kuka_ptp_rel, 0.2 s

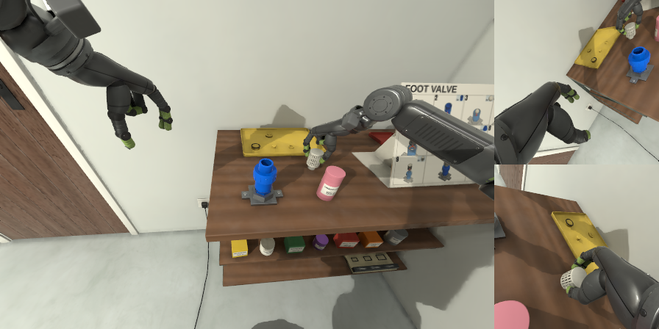R joints 116 56 -84 84 95 -68 -1, 635 -299 893, 0 0 -100, 87 50 0, 34, tips 15 22 125, 24 70 125, 6 71 125, -10 43 56, -22 42 51. L joints 116 37 -54 95 83 -98 27, 551 140 1034, 0 0 -100, -87 50 0, 70, tips 15 -5 125, 24 -89 126, 6 -90 125, -10 -40 66, -21 -39 59. Torso joints 115. Base. Head -8 22. Camera 230 -13 1193, 78 -12 -62, -13 -99 4

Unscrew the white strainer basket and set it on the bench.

R: PTP_REL {A1 0.13, A2 -0.03, A3 0.11, A4 -0.01, A5 0.02, A6 -0.21, A7 0.04}
R: GRIP(18.8)
R: SET_thumb({thumb_x -0.6, thumb_y -6.9, thumb_z 3.0})
R: SET_index({index_x -0.2, index_y 3.5, index_z 1.1})
R: SET_middle({middle_x 0.3, middle_y 3.2, middle_z 2.0})
L: PTP_REL {A1 0.01, A2 0.02, A3 0.01, A4 0.05, A5 0.02, A6 -0.01, A7 0.03}
L: GRIP(70.0)
